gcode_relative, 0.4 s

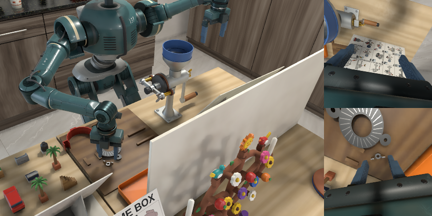R 516 -322 845, -1 0 -100, 73 69 -1, 48. L 440 264 1150, 0 0 -100, 0 100 0, 110. Base. Camera 1192 -697 1682, -58 54 -62, 64 77 7

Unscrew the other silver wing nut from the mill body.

T1 G91 G1 X-7.3 Y24.2 Z40.4 A5.7 B10.9 C-23.5 S47.6
